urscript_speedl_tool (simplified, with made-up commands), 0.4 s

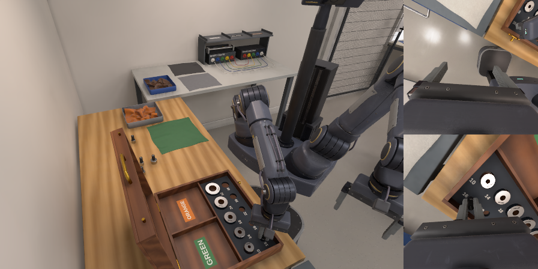R 222 727 422, -1 100 -1, -96 -1 27, 13. L 439 549 368, 0 100 0, -70 0 71, 110. Base. Camera 772, 1 60 80, 100 -2 0

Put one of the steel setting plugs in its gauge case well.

right: speedl(in_tool([0.000, 0.000, 0.000, 0.00, -0.01, 0.00]), a=5)
right: rq_move(193)
left: speedl(in_tool([0.000, 0.000, 0.000, 0.00, 0.00, 0.00]), a=5)
left: rq_move(0)
set_base([0.000, 0.000, 0.000])
